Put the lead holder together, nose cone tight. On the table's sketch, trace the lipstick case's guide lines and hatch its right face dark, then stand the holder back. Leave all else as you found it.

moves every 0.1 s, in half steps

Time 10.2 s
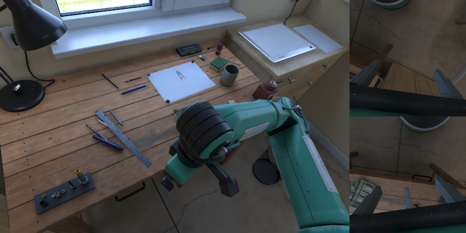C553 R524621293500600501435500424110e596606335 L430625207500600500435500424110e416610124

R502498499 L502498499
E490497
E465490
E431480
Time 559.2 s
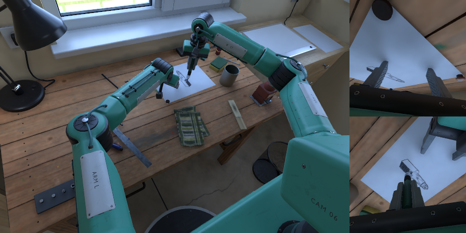C553 R543653435499600500400499502014e621608387 L519672426522582553408500538079e463619316

R511502506
R508502503
hold
R500496500
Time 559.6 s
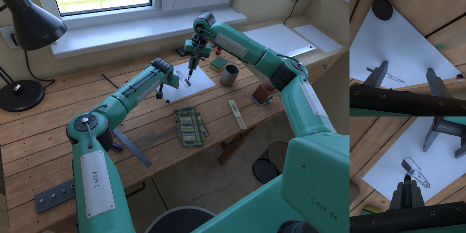C553 R544653436499600500400499502014e622608386 L519672426522582553408500538079e463619316

R498490498
R486488488
R475492480
R478498485
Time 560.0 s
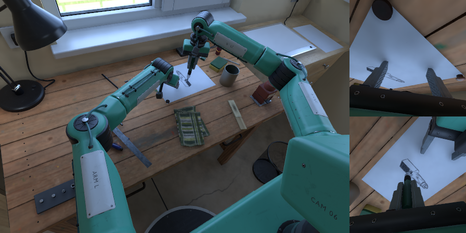C553 R541652435500600500400500502014e620607387 L519672426522582553408500538079e463619316

R489502492
R497502495
hold
R500498498
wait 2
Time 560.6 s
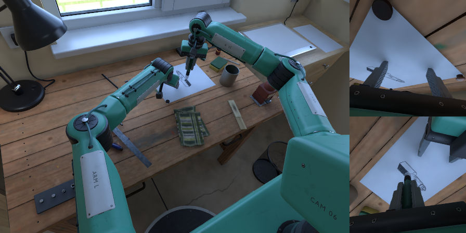C553 R540652434500600500400500502014e620608387 L519672426522582553408500538079e463619316

hold
R500504498
R500508498
hold
R502502500
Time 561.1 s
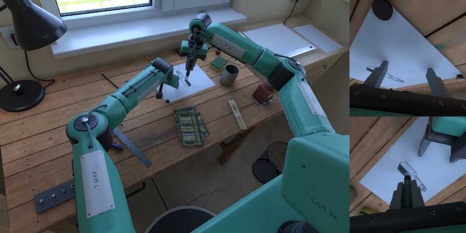C553 R540653434500600500400500502014e620608387 L519672426522582553408500538079e463619316

R507502505
R511502508
R513502510
R513502510
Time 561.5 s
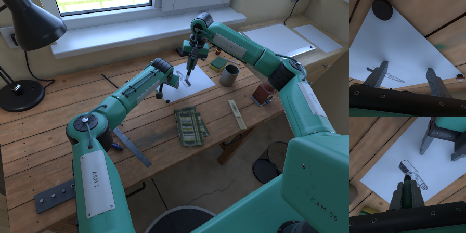C553 R542653435500600500400500502014e621608387 L519672426522582553408500538079e463619316

R513502508
R511502506
R508504503
R504502501
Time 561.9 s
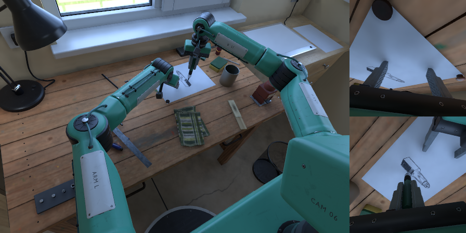C553 R544653436499600500400499502014e622608386 L519672426522582553408500538079e463619316

R502496500
R498492498
R485490490
R476492482
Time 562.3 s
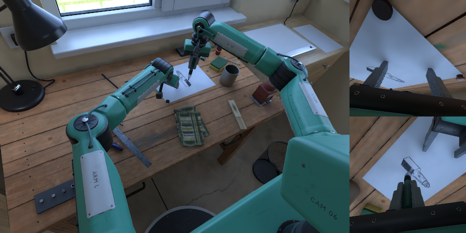C553 R543652436500600500400500502014e621607387 L519672426522582553408500538079e463619316

R480498485
R489502490
R497506495
R498506498
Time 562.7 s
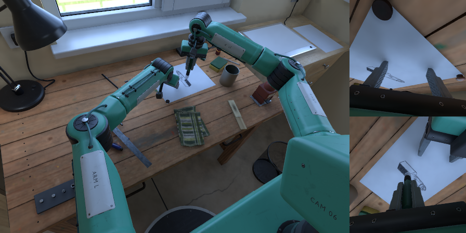C553 R540653434500600500400500502014e620608387 L519672426522582553408500538079e463619316

R500504500
R502502500
R508502503
R511502506
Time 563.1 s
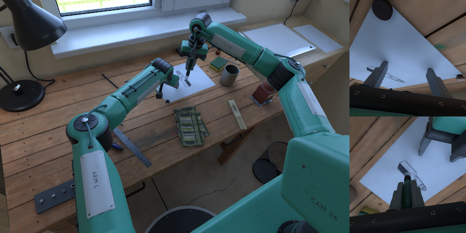C553 R541653434500600500400500502014e620608387 L519672426522582553408500538079e463619316

R513504508
R513504508
R513504508
R513504508
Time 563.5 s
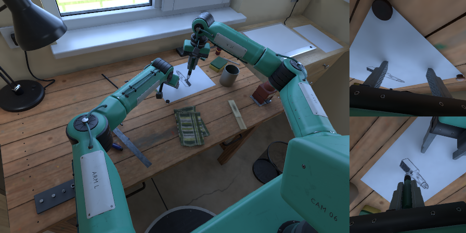C553 R543653436499600500400499502014e621608386 L519672426522582553408500538079e463619316

R509504505
hold
R502498498
R498492498
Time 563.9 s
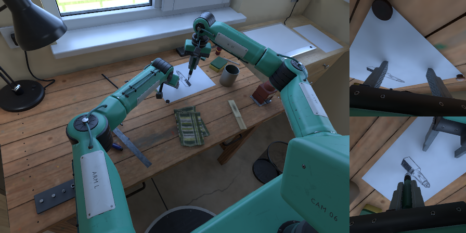C553 R544653437500600500400500502014e622608386 L519672426522582553408500538079e463619316

R487490490
R476492482
R480498485
R489502492
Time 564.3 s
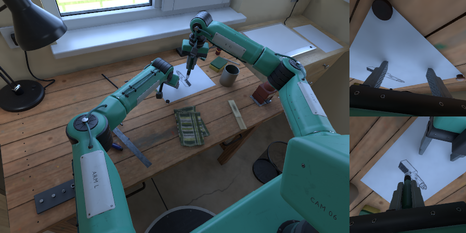C553 R541652435500600500400500502014e620608387 L519672426522582553408500538079e463619316

R497506495
R499506496
R500504498
R502502500
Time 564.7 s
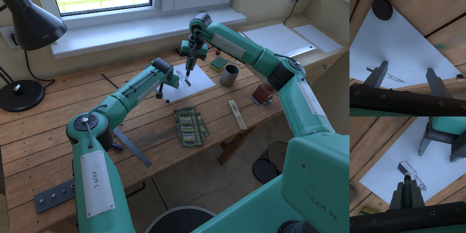C553 R540653434500600500400500502014e620608387 L519672426522582553408500538079e463619316

R506504503
R511502506
R513504506
R513504508
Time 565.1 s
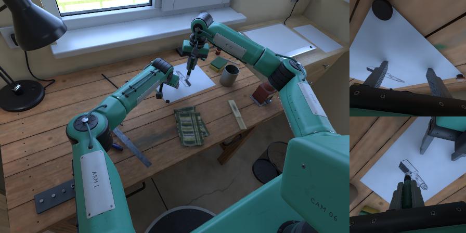C553 R542653435499600500400499502014e621608387 L519672426522582553408500538079e463619316

R511504508
R511504508
hold
R504502501
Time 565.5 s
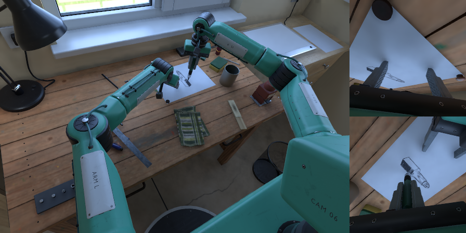C553 R544653437499600500400499502014e622608386 L519672426522582553408500538079e463619316

R502496498
R498492498
R487490490
R476492482
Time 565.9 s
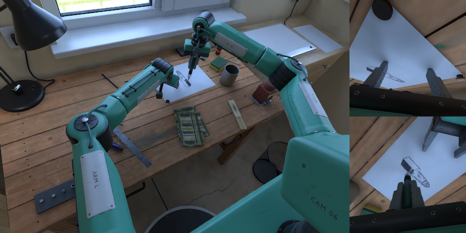C553 R543652436500600500400500502014e621608387 L519672426522582553408500538079e463619316

R480498485
R491502493
R497506495
R498506498
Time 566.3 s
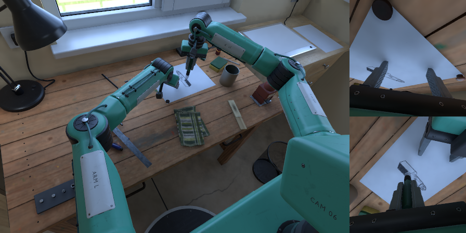C553 R540653434500600500400500502014e620608387 L519672426522582553408500538079e463619316

R500504498
R502502500
R507502505
R511502508
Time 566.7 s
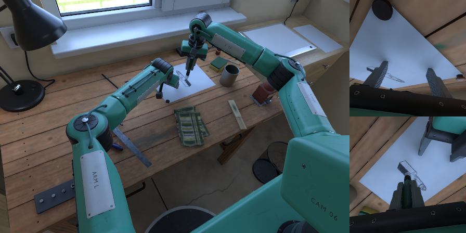C553 R541653435500600500400500502014e620608387 L519672426522582553408500538079e463619316

R513502508
R513504506
R511504506
R511504506
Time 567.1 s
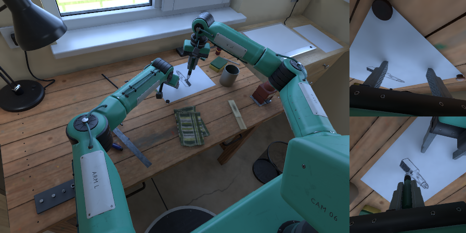C553 R543653436499600500400499502014e621608386 L519672426522582553408500538079e463619316

R509504505
R504502503
R500496500
R497492495
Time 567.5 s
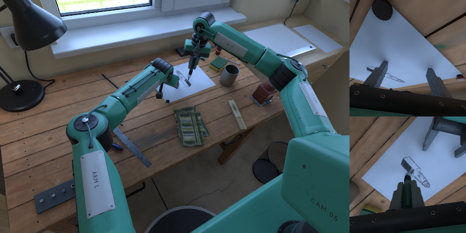C553 R544653437500600500400500502014e621608386 L519672426522582553408500538079e463619316

R488490488
R478492483
R480498485
R489502492
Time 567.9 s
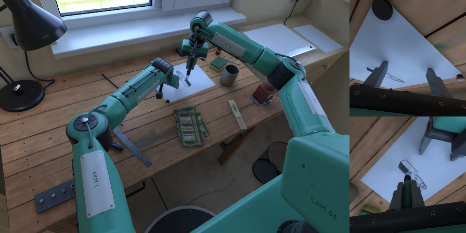C553 R541652434500600500400500502014e620608387 L519672426522582553408500538079e463619316

hold
hold
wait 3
R500502498
R500506500
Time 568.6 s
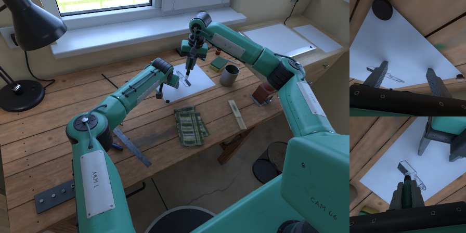C553 R540653434500600500400500502014e619608387 L519672426522582553408500538079e463619316

hold
R502504500
R508502503
R511502506
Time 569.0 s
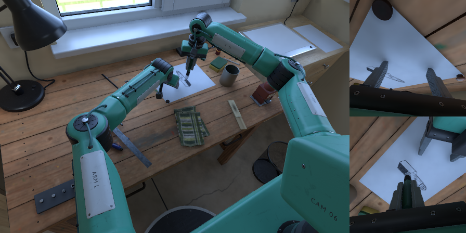C553 R541653435500600500400500502014e620608387 L519672426522582553408500538079e463619316

R513502508
R511502508
R511502508
R509504507
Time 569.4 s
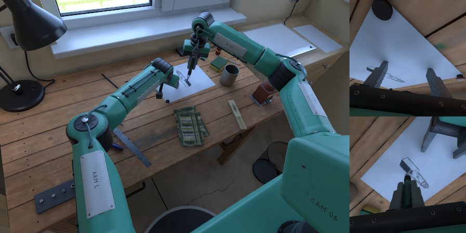C553 R543653436500600500400500502014e621608387 L519672426522582553408500538079e463619316

hold
R504502501
R500496498
R497490495
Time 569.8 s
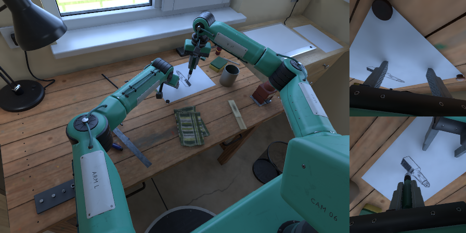C553 R544653437500600500400500502014e621608387 L519672426522582553408500538079e463619316

R486490488
R476494482
R480500485
R491502491
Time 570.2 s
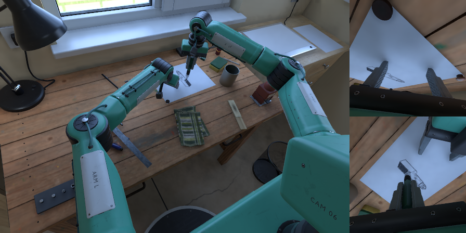C553 R540652435500600500400500502014e619608387 L519672426522582553408500538079e463619316

R499506496
R498506498
R500504500
R502502502
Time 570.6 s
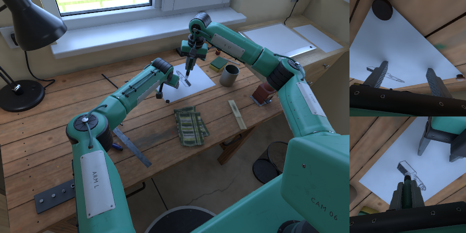C553 R540653434500600500400500502014e619608387 L519672426522582553408500538079e463619316

R505504505
R511504506
R513504508
R513504508
